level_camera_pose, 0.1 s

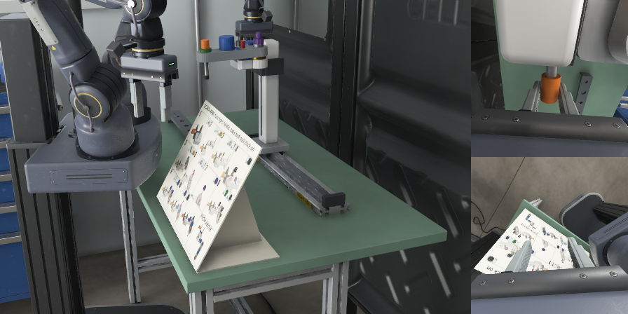R -178 330 1172, 0 100 0, -86 0 51, 60. L 53 355 1870, -1 100 0, -94 -1 -33, 28. Base. Camera 664, -1 34 94, 100 2 0
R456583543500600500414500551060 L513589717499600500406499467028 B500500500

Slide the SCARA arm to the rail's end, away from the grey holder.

R456583542500600500414500551060 L518587704500600500406500466016
